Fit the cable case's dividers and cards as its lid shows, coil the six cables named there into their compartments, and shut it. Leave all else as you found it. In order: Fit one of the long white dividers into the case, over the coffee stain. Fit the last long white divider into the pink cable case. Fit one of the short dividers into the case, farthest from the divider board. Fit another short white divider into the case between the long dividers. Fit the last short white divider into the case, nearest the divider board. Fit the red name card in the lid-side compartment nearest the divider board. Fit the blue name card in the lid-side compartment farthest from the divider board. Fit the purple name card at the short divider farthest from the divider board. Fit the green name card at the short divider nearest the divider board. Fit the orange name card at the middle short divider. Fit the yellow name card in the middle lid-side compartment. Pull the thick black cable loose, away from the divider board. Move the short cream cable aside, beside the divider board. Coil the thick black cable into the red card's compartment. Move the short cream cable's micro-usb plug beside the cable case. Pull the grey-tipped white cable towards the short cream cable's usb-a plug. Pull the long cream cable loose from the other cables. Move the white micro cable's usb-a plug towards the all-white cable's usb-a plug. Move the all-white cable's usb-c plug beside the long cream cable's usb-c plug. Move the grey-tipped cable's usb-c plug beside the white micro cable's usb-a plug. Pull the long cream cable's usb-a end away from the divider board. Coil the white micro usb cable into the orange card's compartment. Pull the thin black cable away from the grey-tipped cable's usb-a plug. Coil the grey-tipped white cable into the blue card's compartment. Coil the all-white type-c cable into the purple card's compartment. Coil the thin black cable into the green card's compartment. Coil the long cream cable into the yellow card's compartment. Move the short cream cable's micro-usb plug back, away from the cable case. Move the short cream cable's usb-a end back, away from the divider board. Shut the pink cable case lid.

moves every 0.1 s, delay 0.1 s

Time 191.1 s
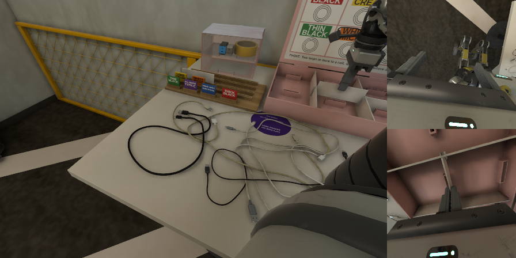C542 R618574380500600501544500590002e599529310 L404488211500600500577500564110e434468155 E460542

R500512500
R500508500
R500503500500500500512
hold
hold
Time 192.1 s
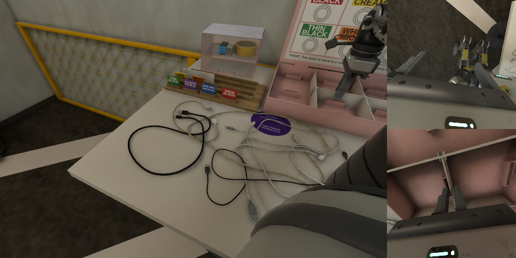C542 R618577380500600501544499590014e599529310 L404488211500600500577500564110e434468155 E460542

R480465506501500503500
R462475512503500506500
R447489516504500508500
R438497518504500509500
R436498518504500509500
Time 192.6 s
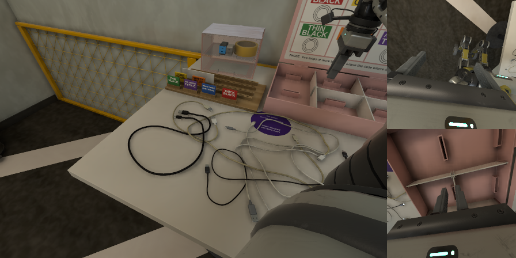C542 R603564384492600505544499590018e597528313 L404488211500600500577500564110e434468155 E460542

R436497519504500510500
R436497519505500510500
R436496519505500510500
R437496518505500510500
R437496519505500510500
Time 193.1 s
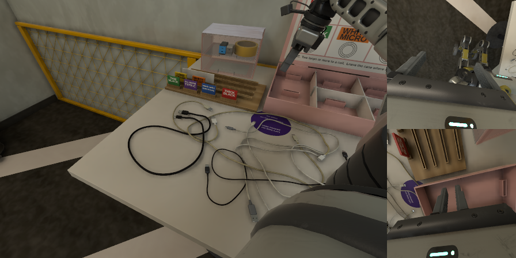C542 R569562394476596513544500590018e592527318 L404488211500600500577500564110e434468155 E460542

R437496519505499510500e481498515
R436496519505499510500e478496516
R437496519505500509500
R438496519505501509500
R439497518504500510500
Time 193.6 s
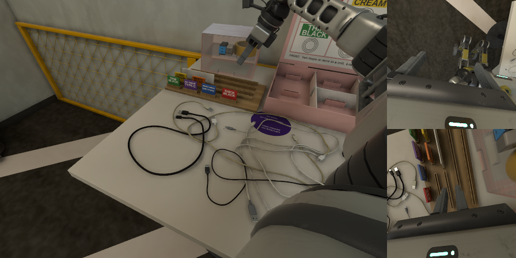C542 R535560404459589520544499590018e581526327 L404488211500600500577500564110e434468155 E460542

R448506515504500509500
R460518511503500506500
R479525507502500503500
R493525503
R501516501
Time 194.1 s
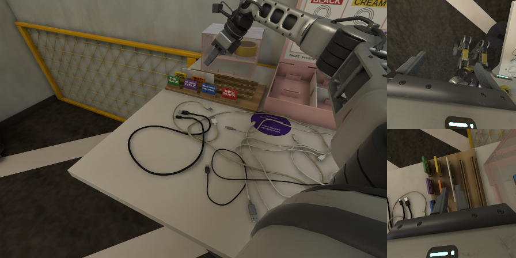C542 R511566411449582525544500590018e570529333 L404488211500600500577500564110e434468155 E460542

hold
hold
hold
R500509499
R500517498
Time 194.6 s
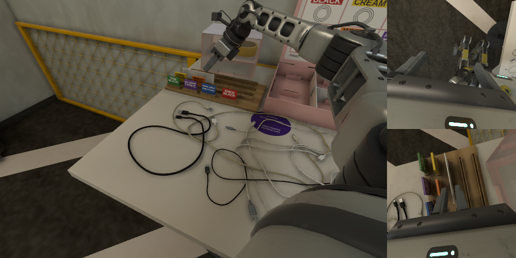C542 R511570412448582526544500590018e570530332 L404488211500600500577500564110e434468155 E460542

R500520498
R500516499
R500510500
R500503500500500500482
R499500500
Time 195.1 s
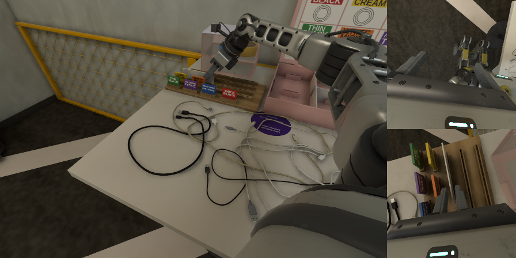C542 R511578411448582525544500590017e571533332 L404488211500600500577500564110e434468155 E460542

hold
hold
R500498500
R500491500
R500481500
R500470500
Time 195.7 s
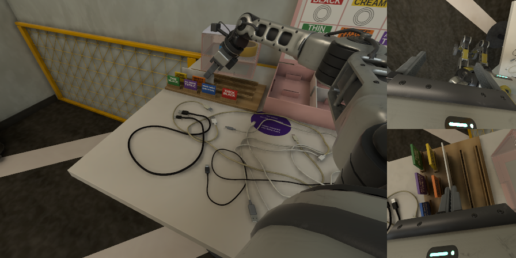C542 R511577411448582525544500590002e571533332 L404488211500600500577500564110e434468155 E460542

R503464499
R516467496
R531475493
R546487489499500500500
R555495487499500499500
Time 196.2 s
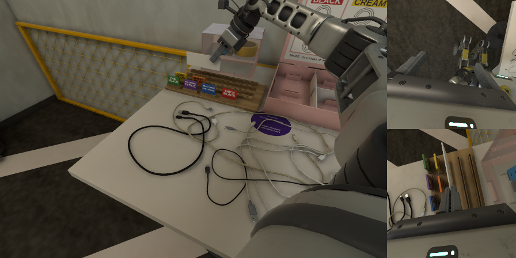C542 R518561409449582526544500590002e575528330 L404488211500600500577500564110e434468155 E460542

R559499486
R559500485499500499500
R559500485
R559499486500500499500
R559499486500500498500
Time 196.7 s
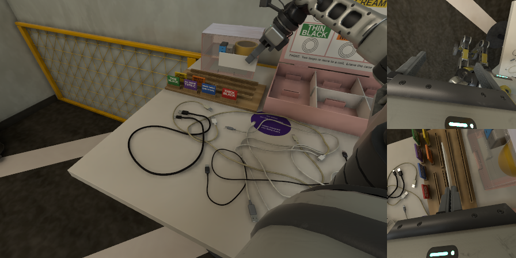C542 R548559402450583525544500590002e591528319 L404488211500600500577500564110e434468155 E460542

R558500486
R559500486499500499500
R559500486499500499500
R557500486
R551501488499500499500
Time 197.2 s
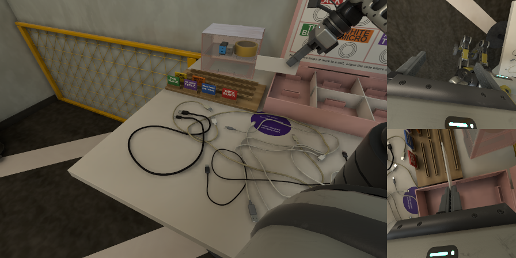C542 R580559394451584524544500590002e598527311 L404488211500600500577500564110e434468155 E460542

R534507492e501503501
R515513497500500499500e502503499
R504510499e502502498
R501504500e501500500
Re500500501
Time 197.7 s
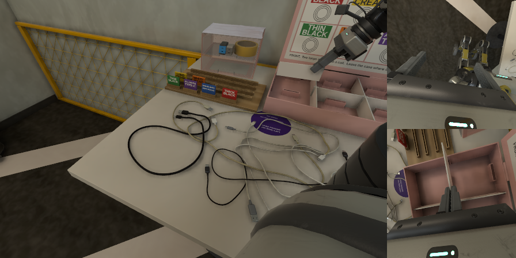C542 R595562390452585524544500590002e599528310 L404488211500600500577500564110e434468155 E460542

hold
hold
R499502500
R499504501499500500500
R500506500
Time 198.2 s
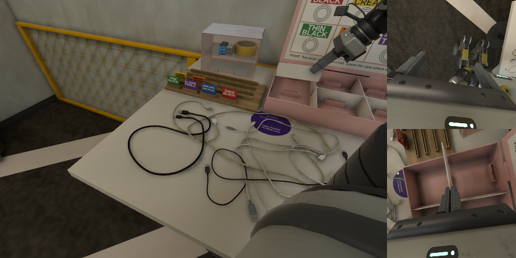C542 R595563391452585524544500590002e599528310 L404488211500600500577500564110e434468156 E460542

R500506500
R499504501
R497502501
R498506501502499503500
R500510500503499505500
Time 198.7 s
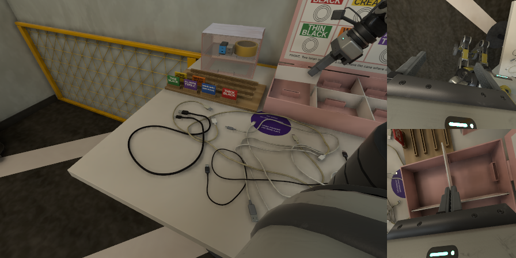C542 R594566391452585523544500590002e599528310 L404488211500600500577500564110e434468155 E460542

R501512500
R500510500
R500506500
hold
hold
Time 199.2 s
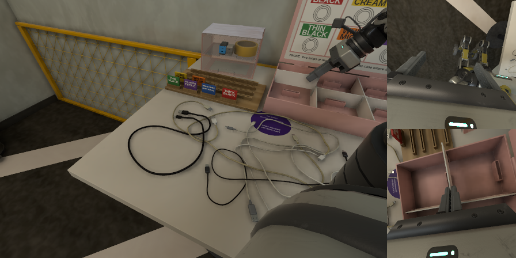C542 R595570391448582525543500590002e600528309 L404488211500600500577500564110e434468155 E460542

hold
R500506500
R500512500
R500516500
R500515500
R500514500
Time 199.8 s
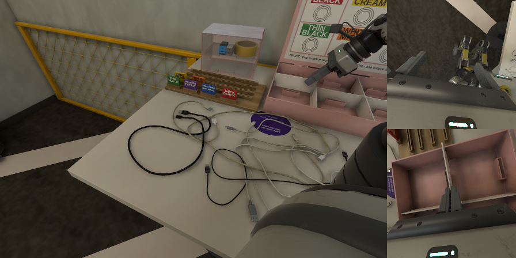C542 R595574391448582525543500590002e600529309 L404488211500600500577500564110e434468155 E460542

R500513500
R500508500
R500503499500501500512
hold
hold
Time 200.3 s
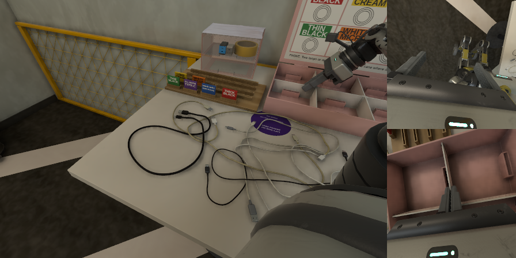C542 R595579391449582525544500590004e600529309 L404488211500600500577500564110e434468155 E460542

hold
R500497500
R500487501
R498475500500500500540
R491466499500505501540e508500489
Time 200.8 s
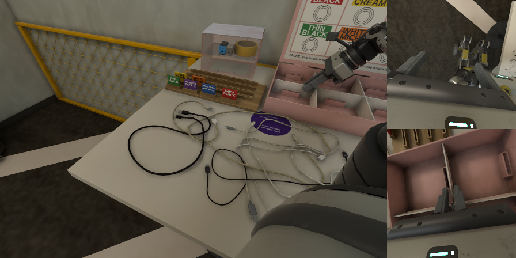C542 R595577391449582525544500590014e600529308 L404488211500600500577500564110e434468155 E460542

R484465499501511501525e515501480
R475476499502517500500e517501471
R467489498503521501500e518500468
R464497496503524501500
R461497496503526502500
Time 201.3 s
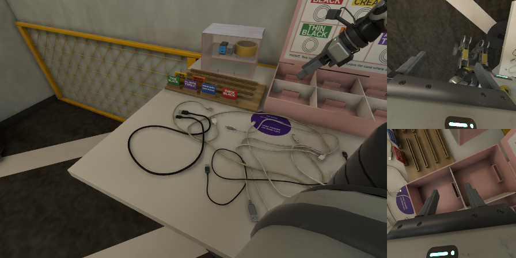C542 R585564390456581539563498577060e607529297 L404488211500600500577500564110e434468156 E460542

R459497495503527502500
R458497495503527502500
R459497495502527502500
R459497494502527502500
R458497494503528502500
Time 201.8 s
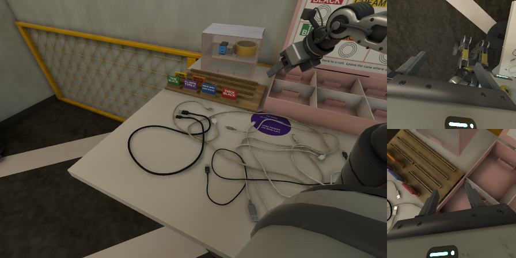C542 R564563388478577559592496539060e609524291 L404488211500600500577500564110e434468156 E460542

R457497494504530502500
R455496494504533502500
R452495492504535502500
R454500491504533501500
R463512492504528501500
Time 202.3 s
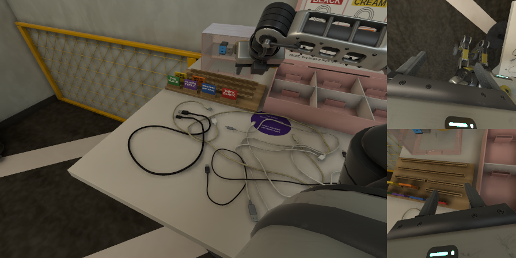C542 R540561384513573567599498484060e596528313 L404488211500600500577500564110e434468155 E460542

R476522495503519501500
R489526497501509500500
R498521499
R500511500
R500503500
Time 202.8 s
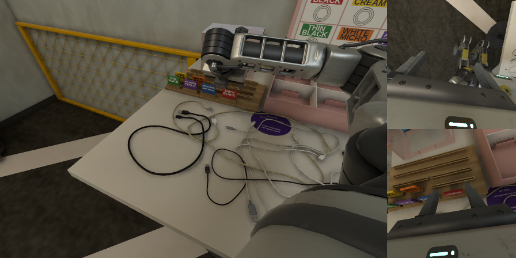C542 R529570382531570564590500456060e581535327 L404488211500600500577500564110e434468155 E460542

hold
hold
R501508500
R502516499
R502518499
R501514500e500499500
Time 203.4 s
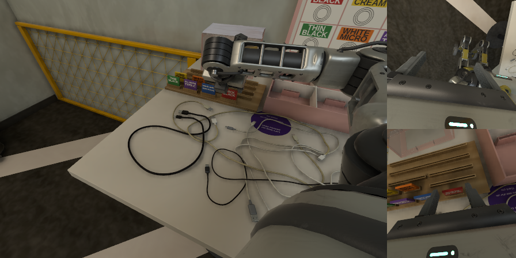C542 R529574382531571564590500456060e581536326 L404488211500600500577500564110e434468155 E460542

R500508500
R500503500500500501460
R500501500499500501460
R500500500499500500490
R500500500500500500490
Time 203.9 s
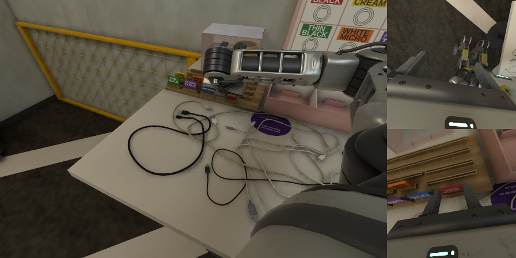C542 R529578382531571563590500456049e581535326 L404488211500600500577500564110e434468155 E460542

R500499500500500500490
R500491500
R500481500
R500471500
R502465501
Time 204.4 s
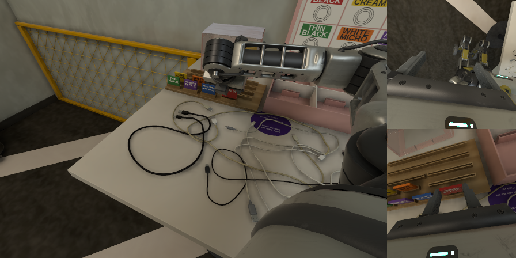C542 R529573381531571563590500456049e581535326 L404488211500600500577500564110e434468155 E460542

R513467508501500500500
R527475516501500501500
R540487523501500502500
R547496527501500502500
R551500530502500502500
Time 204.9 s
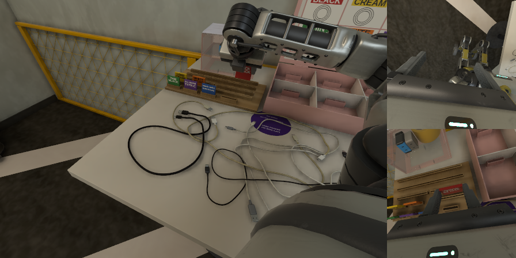C542 R542560389529571564590502456049e588531322 L404488211500600500577500564110e434468155 E460542

R552500530502500502500
R552500530501500502500
R551500530501500502500
R551500530502500503500
R552501529
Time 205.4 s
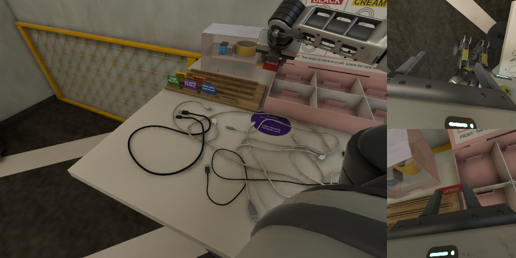C542 R569560405527571565590507456049e597527312 L404488211500600500577500564110e434468155 E460542

R552501529501500502500
R550501530501500502500
R548502529502500502500
R544506526501500502500
R529516517501500501500
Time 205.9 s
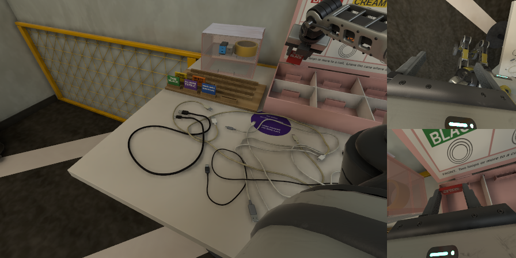C542 R596561420524570567589511456049e597527312 L404488211500600500577500564110e434468155 E460542

R511525508
R501528502
R499524500
R499514500
R499505500
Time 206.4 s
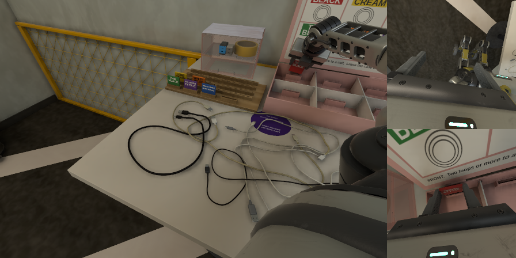C542 R602572423523570567589512457049e595529314 L404488211500600500577500564110e434468155 E460542

hold
hold
R500504500
R500507501
R500506501
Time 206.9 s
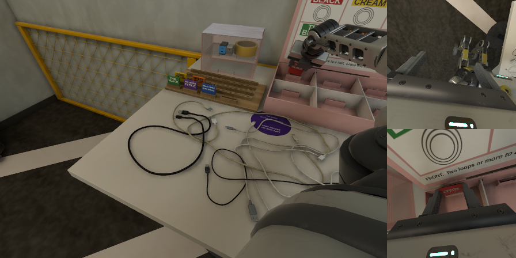C542 R602574423523570567589512457049e595529315 L404488211500600500577500564110e434468155 E460542

R500504501
R500501502
R501500502
R502499501
R503500500
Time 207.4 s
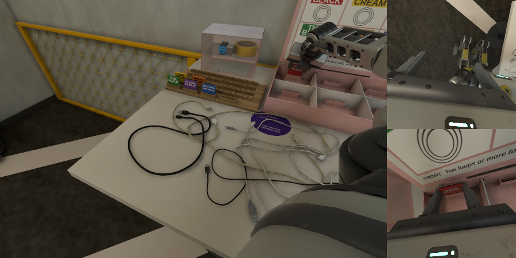C542 R602575424523571567589512456049e594529316 L404488211500600500577500564110e434468156 E460542

R503501500499500497500
R502502500497500493500
R499502501497500492500
R499503500497500493500
R499503500498500496500
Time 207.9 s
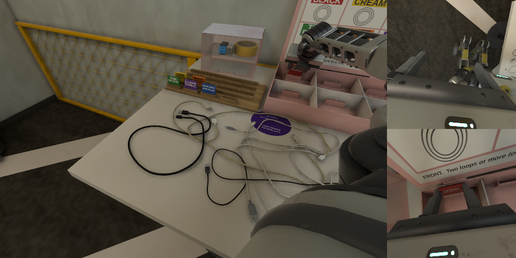C542 R602576424529571564590503456049e593530317 L404488211500600500577500564110e434468155 E460542

R499503500
hold
hold
hold
R499504500
R499507500
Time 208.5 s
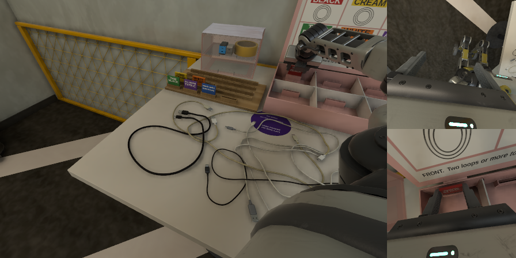C542 R602577424531571563590500456049e592531318 L404488211500600500577500564110e434468155 E460542

R500508500
R500507500
hold
R499503500500499500510
R500503500499499500509
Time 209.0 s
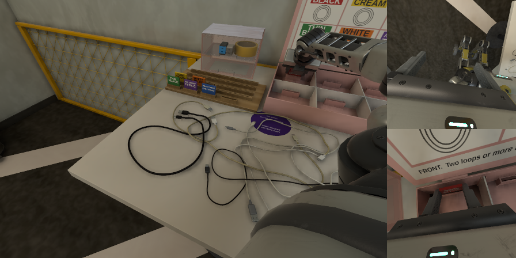C542 R602580424531571564590500456049e592531318 L404488211500600500577500564110e434468156 E460542

R500503500499500500500
hold
R499497500
R499486500
R499474500
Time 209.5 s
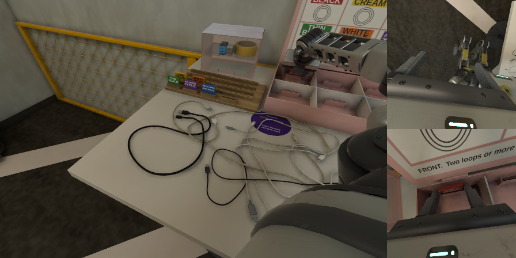C542 R601580424531571563590500456058e592531318 L404488211500600500577500564110e434468155 E460542

R491466496500500500503
R479465492
R462475486
R448488480
R440496477
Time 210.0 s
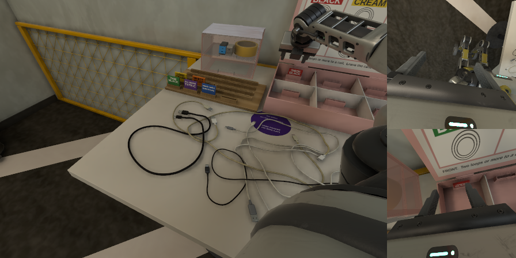C542 R589565419531571563590500456061e594529316 L404488211500600500577500564110e434468156 E460542

R439497477
R439497477
R439497477
R439496477
R439496477
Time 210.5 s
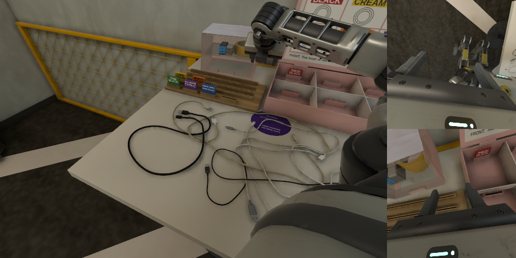C542 R557562407531571563590500456061e591530319 L404488211500600500577500564110e434468156 E460542

R439496477e471507522
R440496477
R440496477
R442498478
R450507481
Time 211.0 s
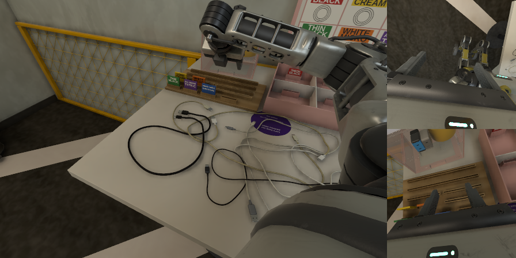C542 R525560395531571563590500456061e575535330 L404488211500600500577500564110e434468155 E460542

R463518486
R480526492
R493525498
R499516500
hold
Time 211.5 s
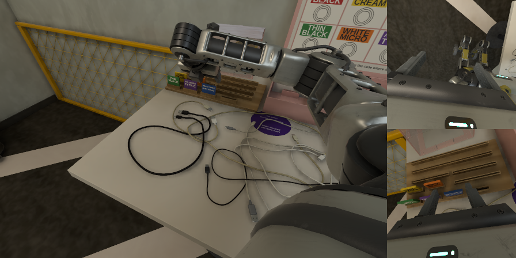C542 R512570390531571563590500456061e563540334 L404488211500600500577500564110e434468155 E460542

hold
R501500500
R501502500
R501509500
R501516500
R501518499
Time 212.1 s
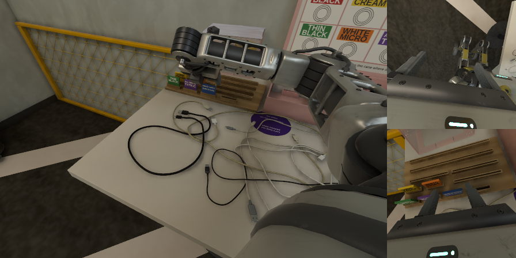C542 R512572390531571563590500456061e564541334 L404488211500600500577500564110e434468155 E460542

R500516499
R500510500
R500504500500500500460
R500500500500500500460
R500500500500500500460
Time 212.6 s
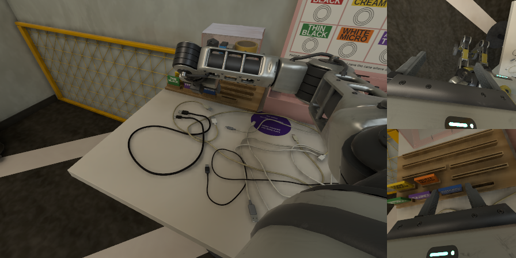C542 R513578390531571563590500456052e564543333 L404488211500600500577500564110e434468155 E460542

R500500500500500500490
R500498500500500500490
R500490500500500500490
R500479500
R500467500
R504460500
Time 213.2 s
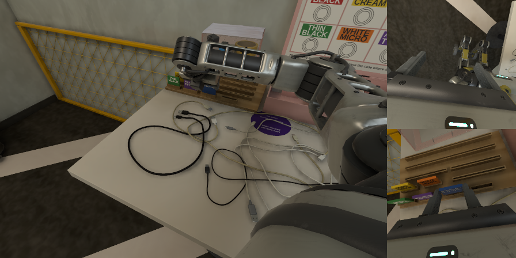C542 R513574390531571563590500456049e564542334 L404488211500600500577500564110e434468155 E460542

R522467501
R543480501501500501500
R557491502
R562497502501500501500
R565500502500500501500
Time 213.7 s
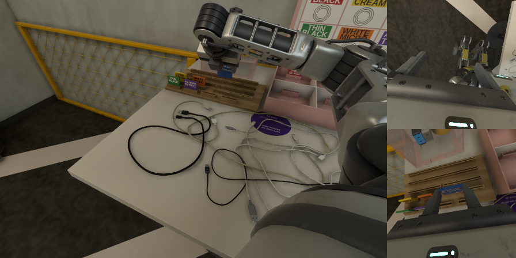C542 R528560390530571564590501456049e577535329 L404488211500600500577500564110e434468155 E460542

R565501501500500502500
R565500501
R565500501501500501500e535479456
R565500502e528483458
R565500502501500502500e523486459
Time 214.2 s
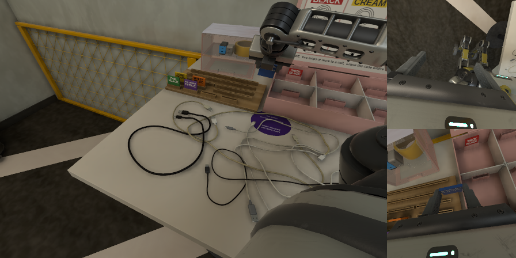C542 R562560391528571565590504457049e601524307 L404488211500600500577500564110e434468155 E460542

R565500502
R565500501
R565500501501501501500
R565500502501501502500
R565500502e505500484
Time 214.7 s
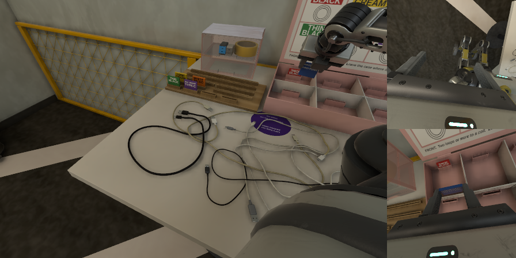C542 R597560392527571566590507456049e610518289 L404488211500600500577500564110e434468155 E460542

R565500501501500501500e504504489
R565500501501500501500e503507494
R565500502501500501500
R564500502
R563500502500500501500
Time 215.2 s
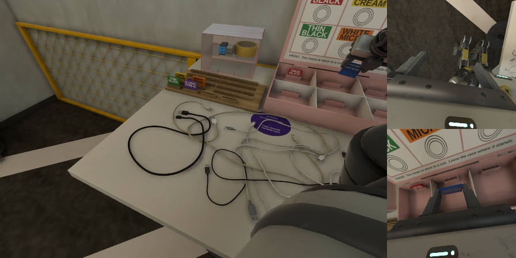C542 R632561392525571566589510456049e611520284 L404488211500600500577500564110e434468155 E460542

R555501501500500501500
R546501501
R539502501501500500500
R528513501
R516525501
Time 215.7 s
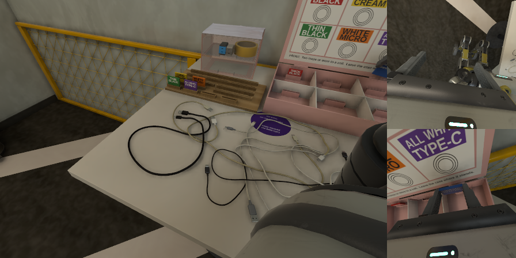C542 R660561393523570567589513456049e608526295 L404489211500600500577500564110e434468155 E460542

R507528501
R502525500
R500516499
hold
hold
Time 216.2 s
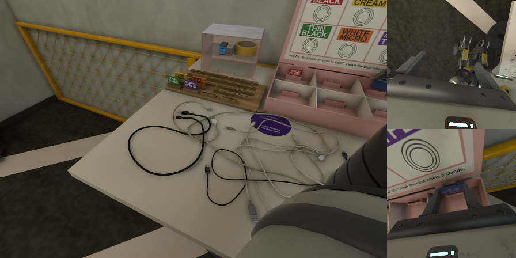C542 R664573393523570567589512456049e605531300 L404488211500600500577500564110e434468155 E460542

R500500500
hold
hold
R500501501
R500502501
R500504501500499500500
